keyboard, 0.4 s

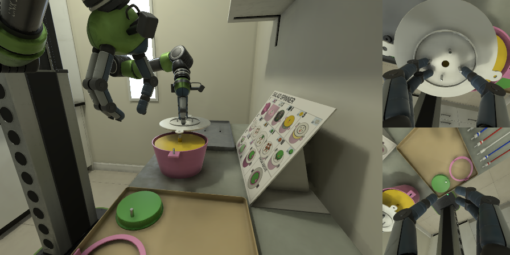R -107 54 295, 0 100 -1, -61 0 -79, 34, tips 0 -26 145, 12 25 146, -12 25 146. L -33 166 669, 1 100 1, 5 1 -100, 56, tips 0 37 145, 12 -40 146, -12 -32 146. Base. Camera 336, 0 29 96, 100 1 0

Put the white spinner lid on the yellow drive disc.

L> a11 f6 s59 q1 x15
